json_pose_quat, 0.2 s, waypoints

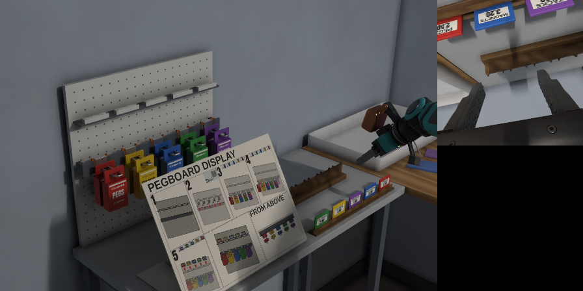R 611 -216 961, 67 11 -74, -16 99 1, 70. Camera -416 1041 1672, 75 -53 -40, -57 -82 0
{"arm": {"position": [0.611, -0.216, 0.961], "rotation": [0.361, -0.074, 0.929, 0.032], "gripper": 0.070}}

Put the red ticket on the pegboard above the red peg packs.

{"arm": {"position": [0.585, -0.275, 0.927], "rotation": [0.373, -0.074, 0.924, 0.032]}}
